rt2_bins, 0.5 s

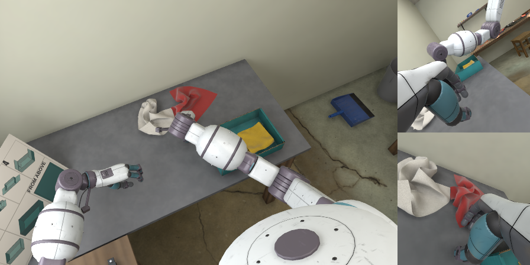R 809 -163 762, -6 -2 -100, 79 -62 -3, 53, tips 21 21 153, 29 95 155, 6 94 155. L 689 144 833, -2 -42 -91, 5 91 -42, 25, tips 21 -36 153, 30 -80 155, 6 -80 155. Base. Camera 112 144 2007, 46 -24 -85, -51 -86 -4

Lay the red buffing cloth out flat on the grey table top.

0 111 149 129 127 128 134 145 128 128 128 128 128 127 128 128 128 128 128 128 128 128 128 203 128 128 128 128 128 128 128 128 128 128 128 128
